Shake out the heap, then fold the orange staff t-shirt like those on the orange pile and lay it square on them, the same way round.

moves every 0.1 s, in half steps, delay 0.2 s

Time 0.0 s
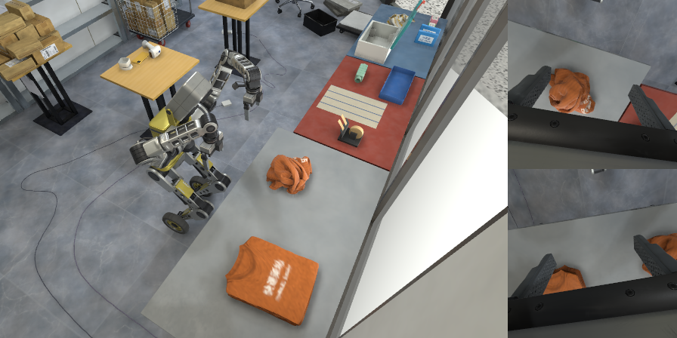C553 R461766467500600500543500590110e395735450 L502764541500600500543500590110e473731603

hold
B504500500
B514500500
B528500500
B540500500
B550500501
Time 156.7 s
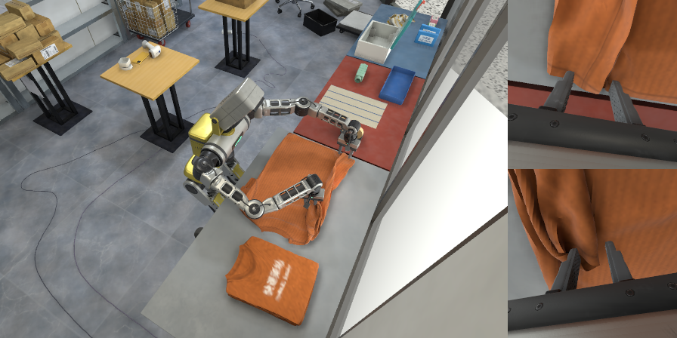C553 R576839456508599512402506518036e505801424 L634842537503600499417503555051e569782572

R499512498 L500510500
hold
R500502500
hold
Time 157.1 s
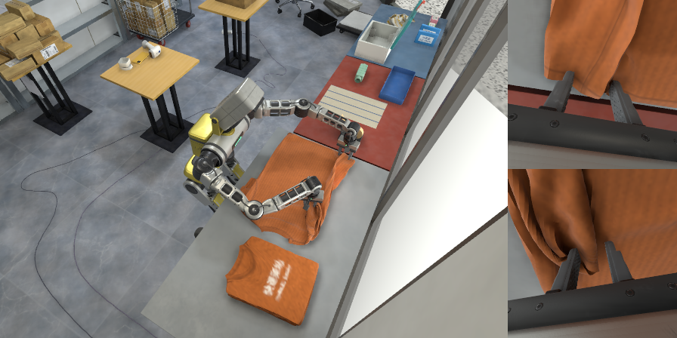C553 R576842456508599512402506518036e505802424 L634844537503600498417503555051e569783572

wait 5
R500500500500500500492 L500500500500500500490
hold
hold
hold
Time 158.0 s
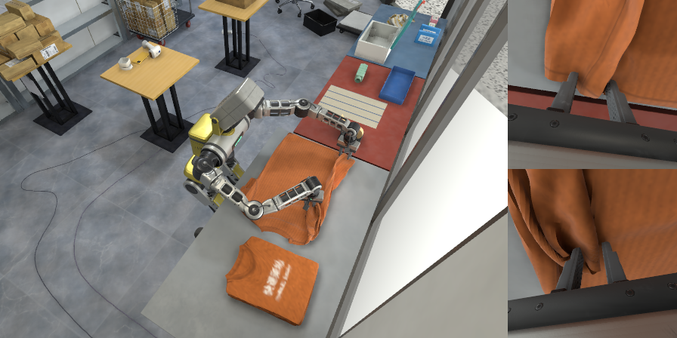C553 R576842456508599512402506518028e505802424 L634844537503600498417503555041e569783572

R500500500500500500493 L500500500500500500490
hold
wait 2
R500500500500500500493 L500500500500500500490
hold
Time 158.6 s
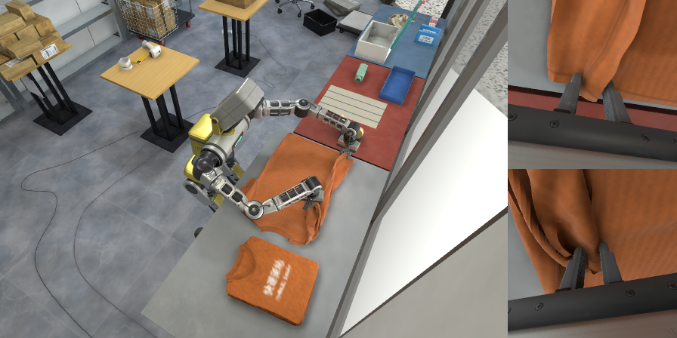C553 R576842456508599512402506518021e505802424 L634844537503600498417503555031e569783572

hold
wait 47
R500500500500500500495 L500500500500500500490
hold
hold
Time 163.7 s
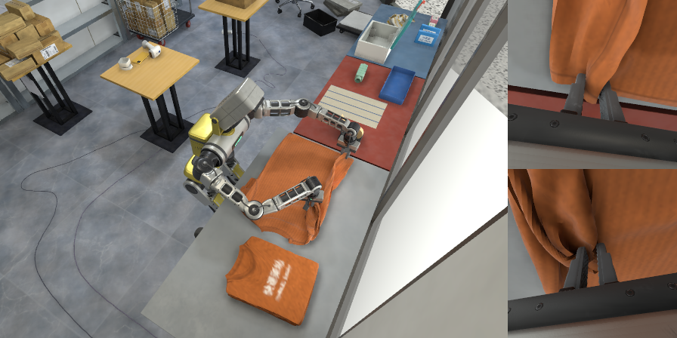C553 R576842456508599512402506518012e505802424 L634844537503600498417503555013e569783572

R500500500500500500497 L500500500500500500497
hold
R500500500500500500505 L500500500500500500504
hold
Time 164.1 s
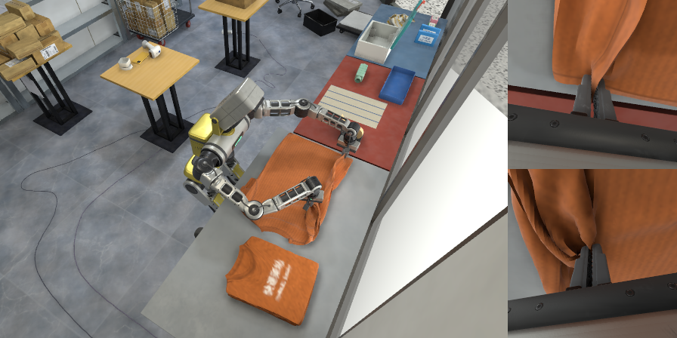C553 R576842456508599512402506518003e505802424 L634844537503600498417503555006e569783572

hold
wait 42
R500500500500500500495 L500500500500500500495
L500500500500500500495
hold
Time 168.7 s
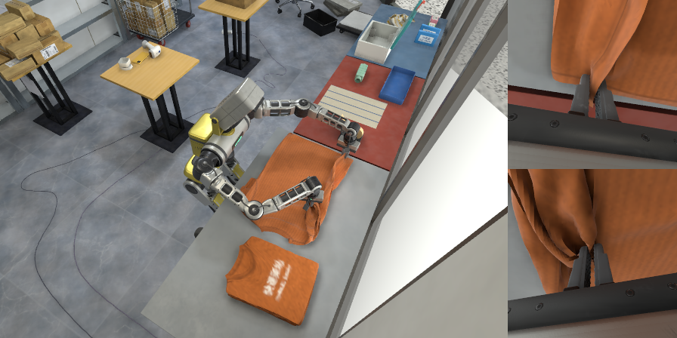C553 R576842456508599512402506518003e505802424 L634844537503600498417503555004e569783572

hold
hold
L500500500500500500490
hold
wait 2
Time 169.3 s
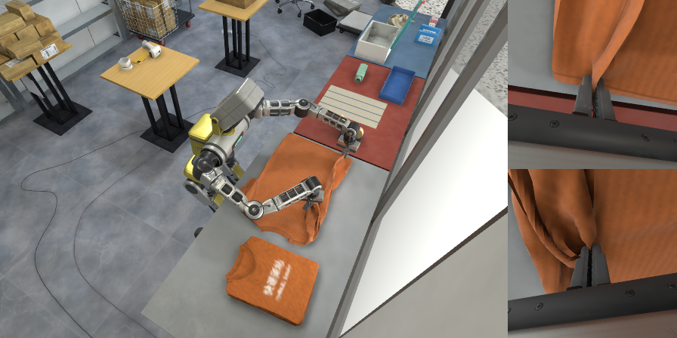C553 R576842456508599512402506518003e505802424 L634844537503600498417503555004e569783572

hold
R499492498 L500498500
R498482496 L501494502
R496472496 L499488503
R494466496 L499484503
R491462496 L497482504
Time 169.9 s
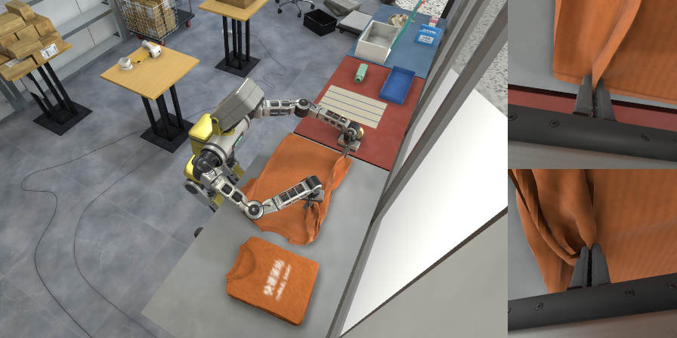C553 R575838455508599511402506518003e505801423 L634843537503600498417503555004e569782572

R487460496 L496482504
R485464497 L496482504
R485468497 L496484504
R483472497498494501500e492476484 L494488505
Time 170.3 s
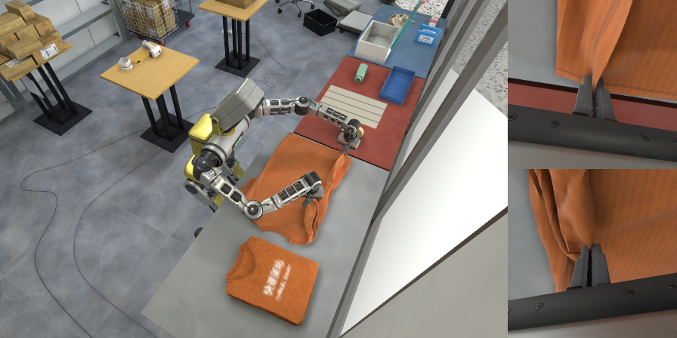C553 R572830454508599511402506518003e504797421 L633839538503600498417503555004e569780574

R479478497496486502500e491472482 L494488505
R475480499496480500500e488476481 L493488508
R470482502496476500500e485476479 L491490509
R463482503496476500500e481474476 L489492510e493486522
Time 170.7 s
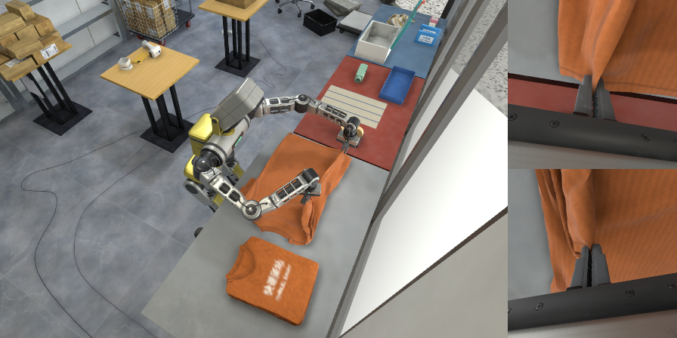C553 R568824454507599510401506509003e502792418 L632836540503600498417503555004e568779577

R460486505496476502500e478476475 L487492509
R460490505498480501500e480484479 L488492508
R467492506498484501500e486492485 L491496509
R473496505498486501500e490490489 L493496508
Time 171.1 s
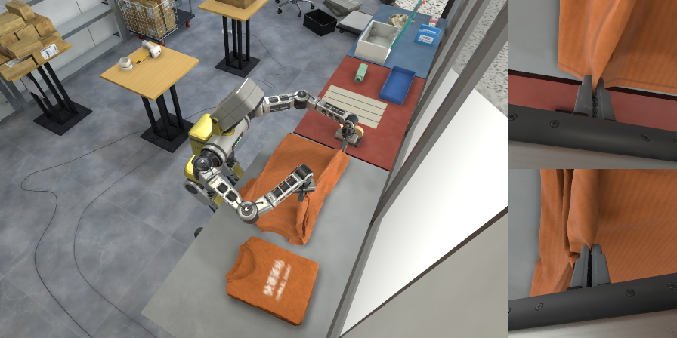C553 R559821455506599508401507492003e498787412 L629834542503600498417503555004e567777582

R481498503498490501500e491490491 L494498505
R489498501
R496500502500498500500
hold
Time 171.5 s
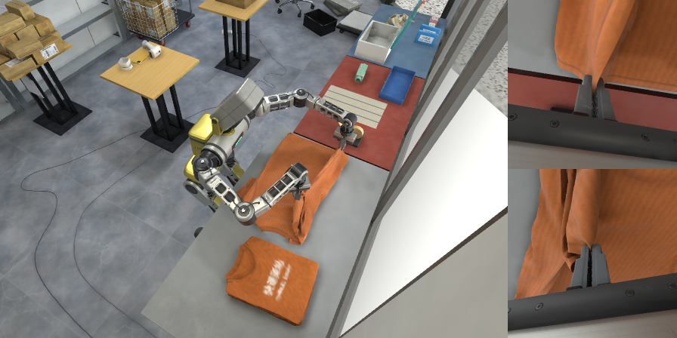C553 R555820456505600507401506484003e496785410 L628834543503600498417503555004e567776584

L500500500
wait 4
R499506503 L496502502
R498512505 L492506506
R497518508 L487510509
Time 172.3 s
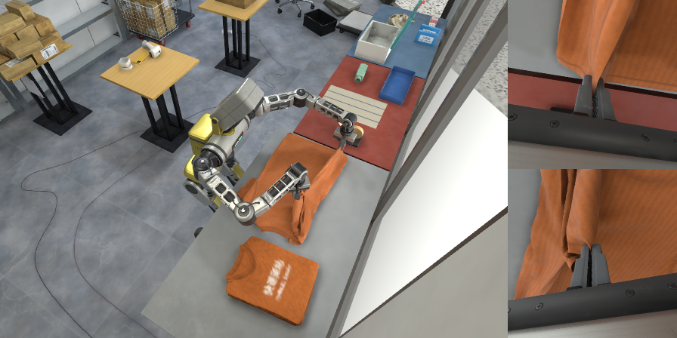C553 R555821456505600507402506484003e496786411 L628834543503600498417503555004e567776585

R496522511 L485512510
R496528513 L483514511
R497530515 L483516511
R498532514499498503500 L485516510504498507500
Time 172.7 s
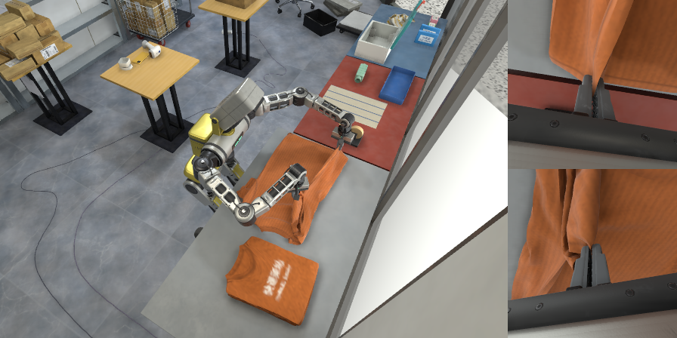C553 R554825458505600507402506484003e496788411 L625836545503600498417503555004e565777589

R497532513499496507500 L485514510507496514500
R496532511499494512500 L484514508509496518500
R495530512498492514500 L486514507509496518500
R495528512499492516500 L488512508509496518500
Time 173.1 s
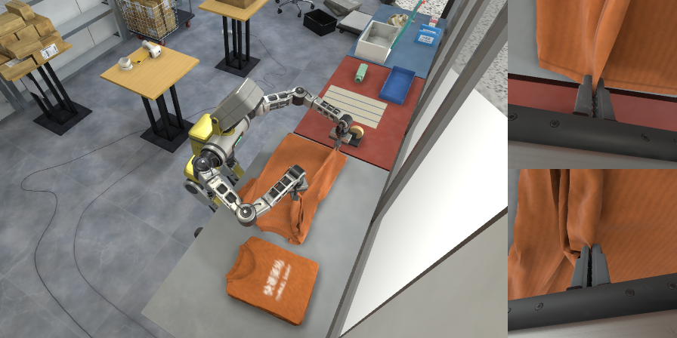C553 R554832461501600507402502482003e498791413 L621840547496600502416495554004e566778588

R496524509500492513500 L491508505507496514500
R498518505500494509500 L495504503505498511500
R500512504499496507500 L496504502505498509500
R501506502
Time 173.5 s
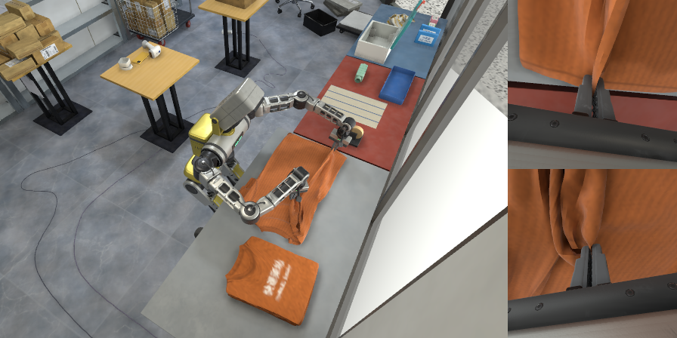C553 R553838463490599506403492476003e501793417 L619842548484598507416482551004e567780582

R500502500
hold
hold
hold
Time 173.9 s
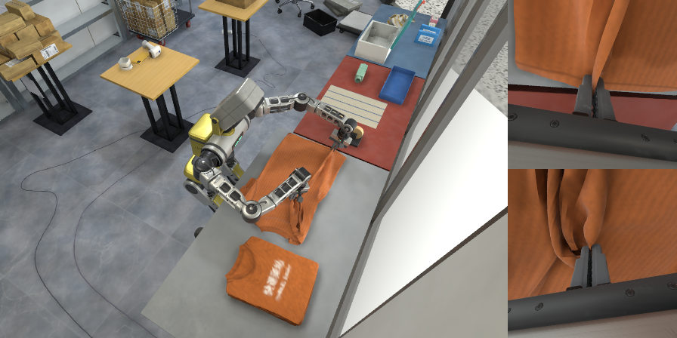C553 R553839464488599506404490475003e502794417 L619842549481598509416479550004e568780581

hold
L489500505503500505500
L479500511505500511500
L478502514506500512500
R500500500500500500514 L480502513506500512510
L486500507
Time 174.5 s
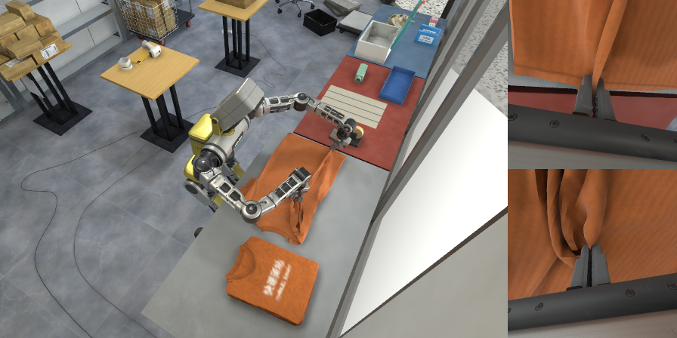C553 R553839464488599506404490475003e502794417 L616842550477597511417474549004e568781581

hold
L500500500500500500497
hold
hold
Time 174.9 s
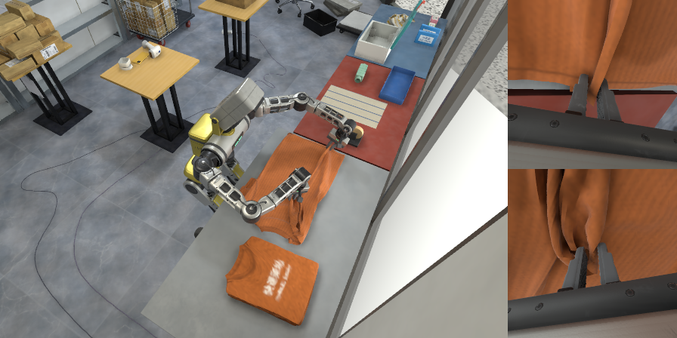C553 R553839464488599506404490475017e502794417 L614842551472595513418469549014e568781581

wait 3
L500500500500500500503
hold
hold
L500500500500500500497
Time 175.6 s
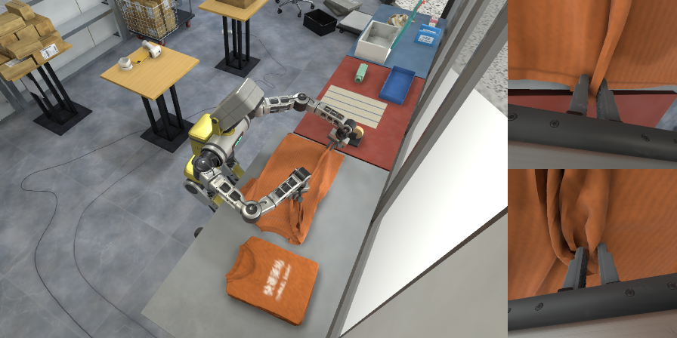C553 R553839464488599506404490475017e502794417 L614842551472595513418469549014e568781581

hold
hold
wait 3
L500500500500500500503
hold
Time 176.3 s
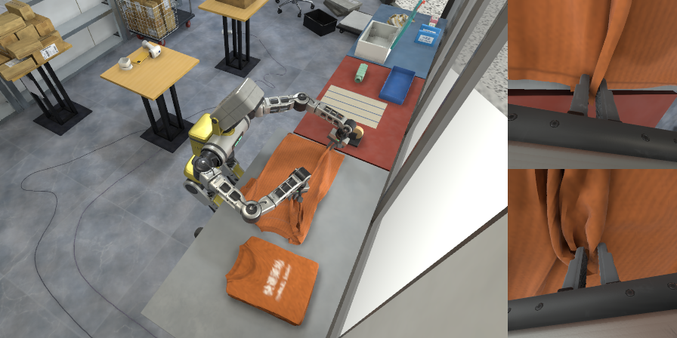C553 R553839464488599506404490475017e502794417 L614842551472595513418469549011e568781581

hold
L500500500500500500497
hold
hold
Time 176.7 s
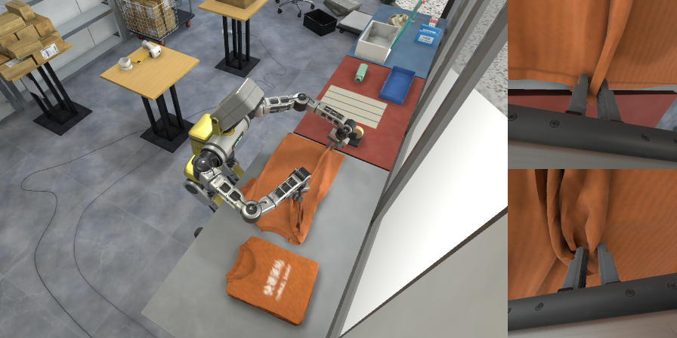C553 R553839464488599506404490475017e502794417 L614842551472595513418469549011e568781581

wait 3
L500500500500500500503
hold
hold
L500500500500500500497
hold
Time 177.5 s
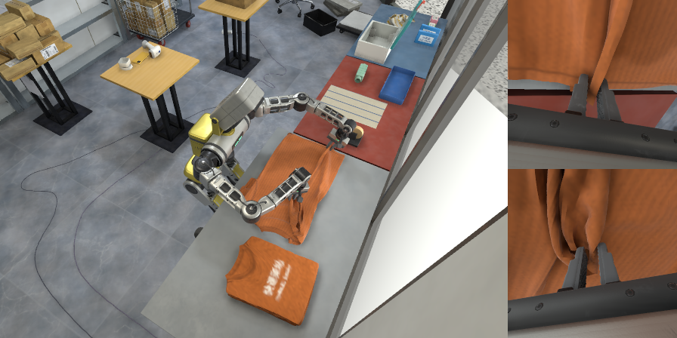C553 R553839464488599506404490475017e502794417 L614842551472595513418469549014e568781581

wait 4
L500500500500500500503
hold
hold
L500500500500500500497
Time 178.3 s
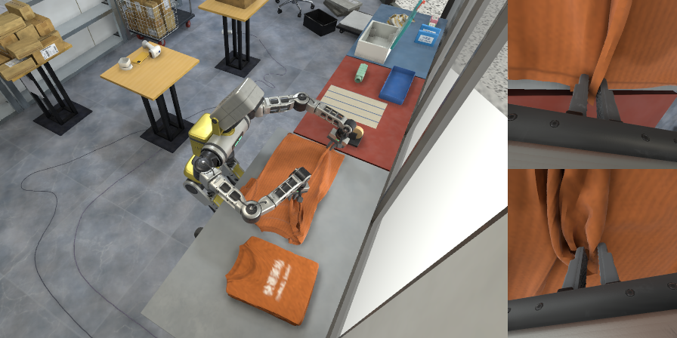C553 R553839464488599506404490475017e502794417 L614842551472595513418469549014e568781581

hold
hold
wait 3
L500500500500500500503
hold
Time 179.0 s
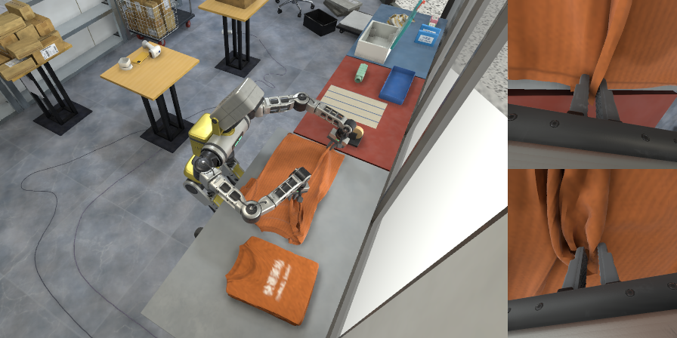C553 R553839464488599506404490475017e502794417 L614842551472595513418469549011e568781581

hold
L500500500500500500497
hold
R500500500500500500511 L500500500500500500511
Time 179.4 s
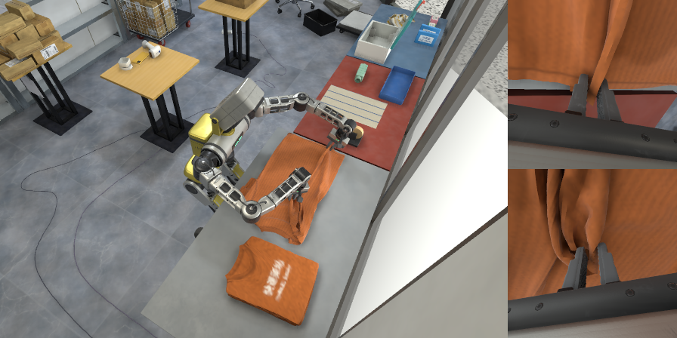C553 R553839464488599506404490475017e502794417 L614842551472595513418469549011e568781581

R500496500 L496498502
R500490500500500500508 L495494503
R500480500 L491484505
R500472500e504476500 L487476505
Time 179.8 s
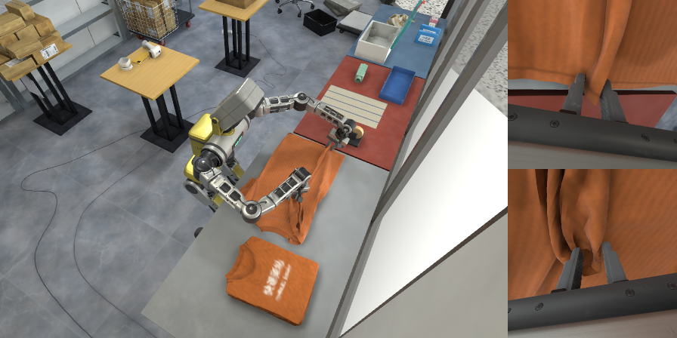C553 R553838463488599506404490475029e502793417 L613842552472595513418469549022e567780582

R500460500e503456496 L480466510
R500454500e504450498 L479462511
R498470501e502468499 L486474507500500500503
R500490500
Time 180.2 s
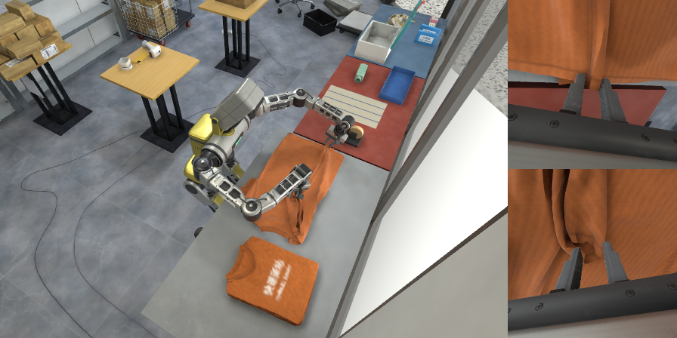C553 R553830464488599506404490475029e502785417 L609835554473595513418470549022e566777588

hold
hold
hold
hold
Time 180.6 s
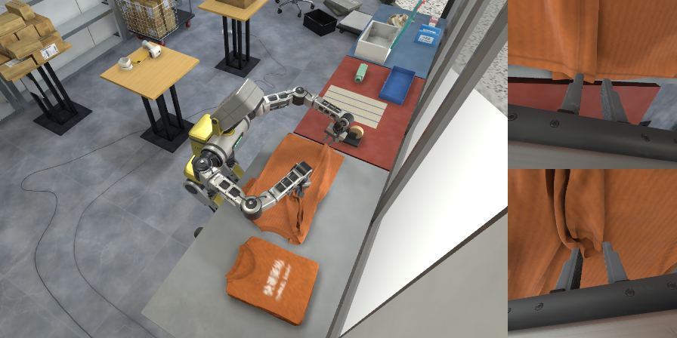C553 R553829464488599506404490475029e502784417 L609834554473595513418470549025e565777589

hold
hold
L502502499
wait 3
R494490496 L493492504
R487478491500500500503 L485484510500500500504
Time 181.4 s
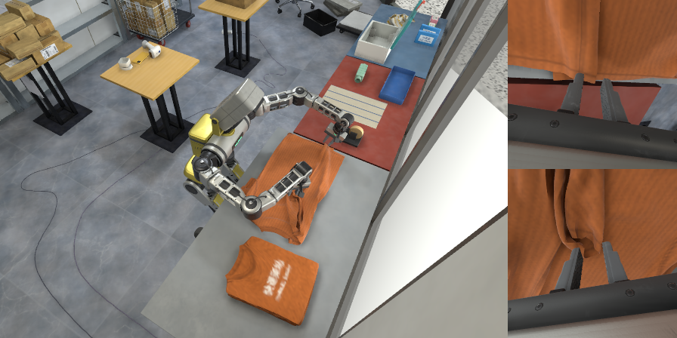C553 R553829464488599506404490475029e503784417 L609834554473595513418470549025e566777589

R478466487e481472480 L478474514
R469460482e474460475 L471468519500500500503
R461460477e468462472 L464466523
R458464474501500502503e463462472 L459468525501500502503
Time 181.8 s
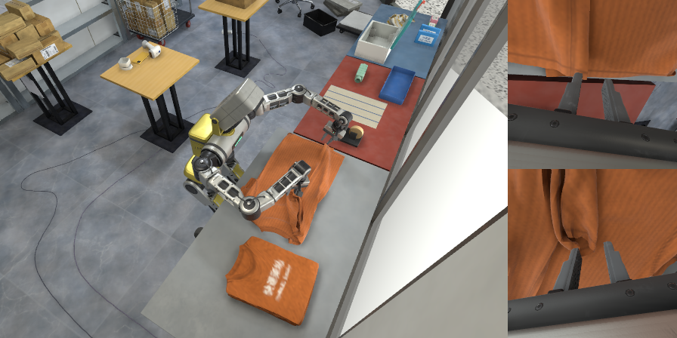C553 R549823461488599506404490475032e499778413 L605830556473595513418470549033e563774595

R454470472499508503500e457470468 L458470524499498498500
R451478469497516504503 L456474524498496496503
R450484467497520504500 L455476525498494496500
R449486465498522505500 L453480526499494494500
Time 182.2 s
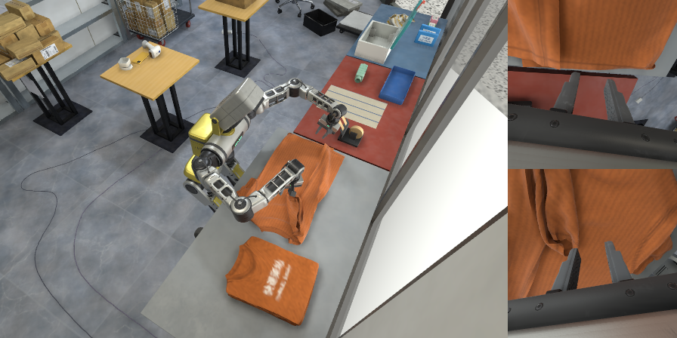C553 R539816455487599506403489479038e489772406 L596823562474596513417471548039e557773606

R446486465498524505500 L451482527499494494500
R443488464497522504505 L451484527499494494505
R449492465499520503500 L456486524499496494500
R456496471499516503500 L463492519498496496500
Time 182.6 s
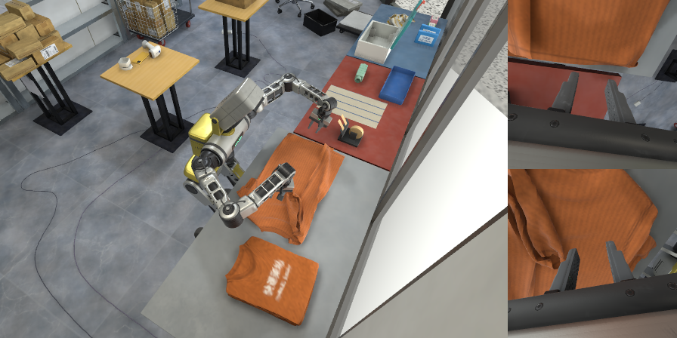C553 R527813448486599507401486497043e478772399 L585819568478597511414476545044e549774617

R467498479497512504500 L471496514499496498500
R477500485499508503500 L479498511
R488500490 L489498505500500500500
hold
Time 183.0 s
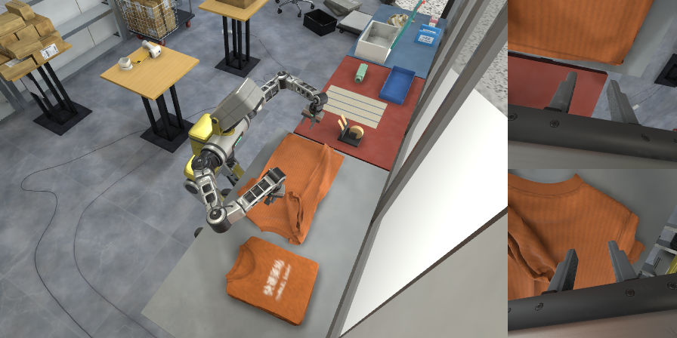C553 R518812442485599507402484508043e469772396 L578817572481598509412479542044e543776623

R500500500 L500500500
hold
hold
R496502504503496501500 L496504502
R492502511505492502500 L495508503499500498500
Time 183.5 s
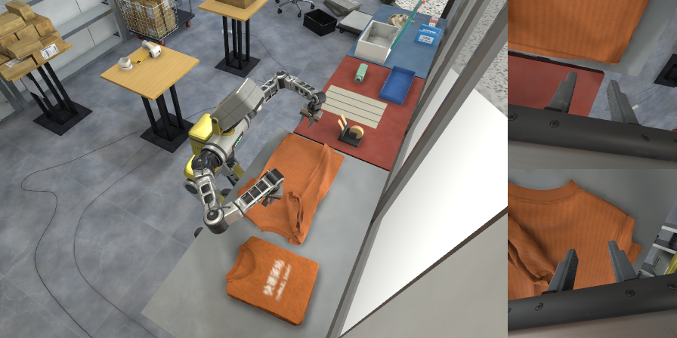C553 R517812441485599508402484509043e468772396 L577817572481598509412479542044e543776623

R488504515507486501500 L490510503498500496500
R483506520509480500503 L485512505498502496500
R479508524512478501500 L483514506497502495500
R476510528513476503500 L482516505497500495503
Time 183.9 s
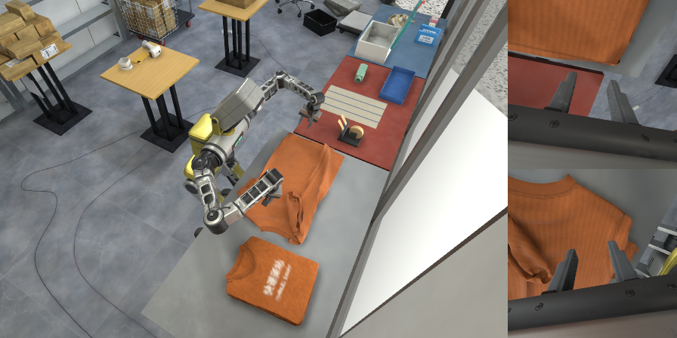C553 R515813444483598511401483499045e468774395 L575819573483598508412481543044e541777625

R475514531514474502500 L482516505497500495500
R473514531514474502500 L480518505497502495500
R473516531514474502500 L480518505497502495500
R473518531514474502503 L481516507497502495500
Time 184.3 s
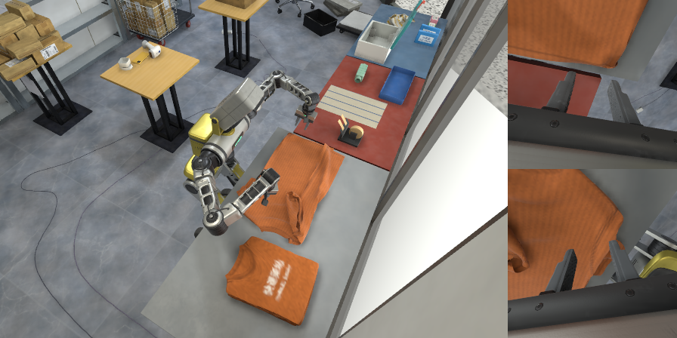C553 R510815450480596517404483479046e467776395 L571822574487599506411486544047e536780629

R473518531513476503500 L481516507497502495500
R472518532513476503500 L480518505498502496500
R470520533513476500500 L483518506498502496500
R472522534513476500500 L483516506497500495500
